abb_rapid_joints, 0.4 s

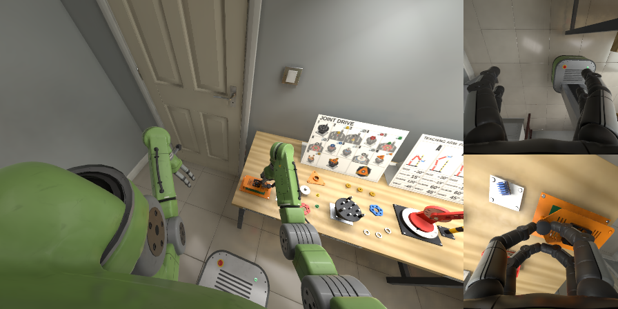R joints -21 18 20 67 131 133 39, 537 -23 61, 0 1 -100, -39 92 1, 19, tips 19 -13 146, 18 22 149, -18 5 139, -18 -6 140. L joints 36 -41 90 64 62 -150 116, 355 393 166, 0 0 -100, 0 -100 0, 126, tips 18 74 147, 18 -74 147, -18 -74 147, -18 74 147. Torso joints 732. Base. Camera 105 26 792, 58 22 -79, 35 -94 0
T_ROB_R: MoveAbsJ [-20.9,17.7,20.3,67.4,131.3,133.1,39.0], vmax, fine, tool0;
T_ROB_R: g_MoveTo 18.9;
T_ROB_R: Set_thumb [18.7,-12.6,145.5];
T_ROB_R: Set_index [18.4,22.3,149.0];
T_ROB_R: Set_middle [-18.4,4.9,139.4];
T_ROB_R: Set_ring [-18.4,-5.6,140.0];
T_ROB_L: MoveAbsJ [35.6,-40.8,90.2,64.2,61.8,-150.0,116.2], vmax, fine, tool0;
T_ROB_L: g_MoveTo 126.1;
T_ROB_L: Set_thumb [18.4,74.0,146.6];
T_ROB_L: Set_index [18.4,-74.1,146.5];
T_ROB_L: Set_middle [-18.4,-74.1,146.5];
T_ROB_L: Set_ring [-18.4,74.1,146.5];
Set_torso [732.2];
Set_base [0.0,0.0,0.0];

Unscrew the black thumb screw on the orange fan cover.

T_ROB_R: MoveAbsJ [-21.9,17.1,22.5,65.6,131.1,133.1,22.2], vmax, fine, tool0;
T_ROB_R: g_MoveTo 3.7;
T_ROB_R: Set_thumb [18.4,8.4,133.9];
T_ROB_R: Set_index [18.4,7.6,145.3];
T_ROB_R: Set_middle [-18.4,-9.8,130.7];
T_ROB_R: Set_ring [-18.4,9.2,131.3];
T_ROB_L: MoveAbsJ [35.8,-40.8,90.1,64.3,61.9,-150.0,116.0], vmax, fine, tool0;
Set_base [-0.2,0.1,0.0];
